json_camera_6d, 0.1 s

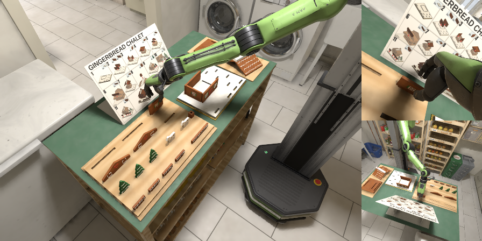R -114 -105 1020, 1 63 78, -79 -47 39, 40, tips 15 19 124, 24 74 125, 7 74 125, -10 41 65. Base. Camera 836, -1 -62 -78
{"arm": {"position": [-0.114, -0.105, 1.020], "rotation": [-0.609, 0.621, -0.494, -0.793, -0.472, 0.385], "gripper": 0.040, "thumb": [0.015, 0.019, 0.124], "index": [0.024, 0.074, 0.125], "middle": [0.007, 0.074, 0.125], "ring": [-0.010, 0.041, 0.065]}, "base": [0.000, 0.000, 0.000]}

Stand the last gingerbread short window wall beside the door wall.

{"arm": {"position": [-0.114, -0.090, 1.038], "rotation": [-0.609, 0.620, -0.494, -0.793, -0.473, 0.383], "gripper": 0.040, "thumb": [0.015, 0.019, 0.124], "index": [0.024, 0.074, 0.125], "middle": [0.007, 0.074, 0.125], "ring": [-0.010, 0.041, 0.065]}, "base": [0.000, 0.000, 0.000]}
